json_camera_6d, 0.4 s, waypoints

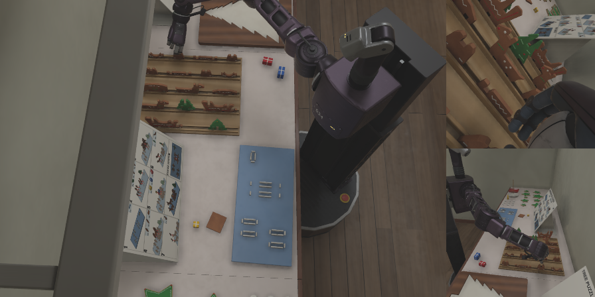R -175 -384 1654, -27 36 90, -5 92 -38, 13, tips 13 27 103, 20 53 104, 5 53 104, -8 34 54, -18 33 49. Base. Camera 1485, 0 -37 -93
{"arm": {"position": [-0.175, -0.384, 1.654], "rotation": [0.963, 0.146, 0.228, -0.049, 0.922, -0.383], "gripper": 0.013, "thumb": [0.013, 0.027, 0.103], "index": [0.020, 0.053, 0.104], "middle": [0.005, 0.053, 0.104], "ring": [-0.008, 0.034, 0.054], "little": [-0.018, 0.033, 0.049]}, "base": [0.000, 0.000, 0.000]}

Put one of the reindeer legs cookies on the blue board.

{"arm": {"position": [-0.178, -0.384, 1.672], "rotation": [0.960, 0.119, 0.255, -0.018, 0.930, -0.367], "gripper": 0.019, "thumb": [0.012, 0.023, 0.105], "index": [0.020, 0.056, 0.105], "middle": [0.005, 0.055, 0.105], "ring": [-0.008, 0.034, 0.055], "little": [-0.018, 0.033, 0.050]}, "base": [0.000, 0.000, 0.000]}
